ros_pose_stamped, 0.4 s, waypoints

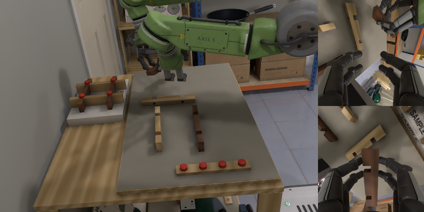R 628 -251 125, -21 16 -96, 76 -59 -27, 29, tips 18 -23 145, 18 22 146, -18 22 146, -18 -23 146. L 553 -110 185, -18 -68 -71, -18 -68 71, 40, tips 18 28 146, 18 -28 147, -18 -28 147, -18 28 147. Base. Camera 575 781 606, 5 -85 -53, -99 1 -11
right_pose: {position: {x: 0.6277, y: -0.2513, z: 0.1254}, orientation: {x: -0.891, y: -0.434, z: 0.060, w: 0.121}}
right_gripper: {position: 0.0293}
right_thumb: {thumb_x: 0.0184, thumb_y: -0.0231, thumb_z: 0.1454}
right_index: {index_x: 0.0184, index_y: 0.0222, index_z: 0.1459}
right_middle: {middle_x: -0.0184, middle_y: 0.0220, middle_z: 0.1459}
right_ring: {ring_x: -0.0184, ring_y: -0.0234, ring_z: 0.1459}
left_pose: {position: {x: 0.5532, y: -0.1096, z: 0.1846}, orientation: {x: 0.917, y: -0.121, z: -0.050, w: 0.378}}
left_gripper: {position: 0.0399}
left_thumb: {thumb_x: 0.0184, thumb_y: 0.0282, thumb_z: 0.1464}
left_index: {index_x: 0.0184, index_y: -0.0277, index_z: 0.1467}
left_middle: {middle_x: -0.0184, middle_y: -0.0277, middle_z: 0.1467}
left_ring: {ring_x: -0.0184, ring_y: 0.0275, ring_z: 0.1467}
base: {forward: 0.0000, left: 0.0000, turn_left: 0.000}

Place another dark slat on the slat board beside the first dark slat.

right_pose: {position: {x: 0.6209, y: -0.2295, z: 0.1304}, orientation: {x: -0.940, y: -0.269, z: 0.058, w: 0.203}}
right_gripper: {position: 0.0144}
right_thumb: {thumb_x: 0.0184, thumb_y: 0.0008, thumb_z: 0.1355}
right_index: {index_x: 0.0184, index_y: -0.0144, index_z: 0.1269}
right_middle: {middle_x: -0.0184, middle_y: -0.0140, middle_z: 0.1279}
right_ring: {ring_x: -0.0184, ring_y: 0.0138, ring_z: 0.1274}
left_pose: {position: {x: 0.5533, y: -0.1098, z: 0.1846}, orientation: {x: 0.917, y: -0.121, z: -0.050, w: 0.378}}
left_gripper: {position: 0.0402}
left_thumb: {thumb_x: 0.0184, thumb_y: 0.0287, thumb_z: 0.1468}
left_index: {index_x: 0.0184, index_y: -0.0280, index_z: 0.1468}
left_middle: {middle_x: -0.0184, middle_y: -0.0280, middle_z: 0.1468}
left_ring: {ring_x: -0.0184, ring_y: 0.0278, ring_z: 0.1468}
base: {forward: 0.0001, left: 0.0002, turn_left: 0.000}
